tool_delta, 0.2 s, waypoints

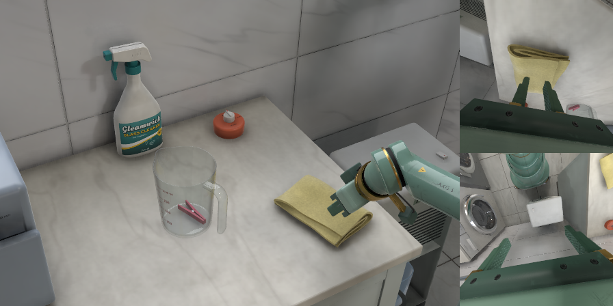R 551 545 1288, 0 100 0, -87 0 -49, 110. L 228 886 933, -27 85 46, -78 8 -62, 29. Camera 1750, 1 63 78, 100 -1 0

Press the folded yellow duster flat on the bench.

R500500500 L504497503498487506500
